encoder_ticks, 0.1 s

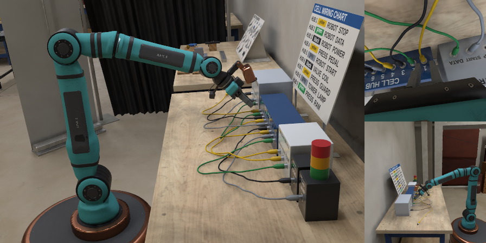R joints -13 -5 114 -11 27 15, 731 130 86, 69 7 -72, -9 100 0, 22. Base. Camera 674 -1350 608, -14 92 -37, 99 12 -8
1904,1991,3346,1923,2360,2218,22,0,0,2048

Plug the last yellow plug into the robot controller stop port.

1854,1954,3346,1895,2407,2261,22,0,0,2048
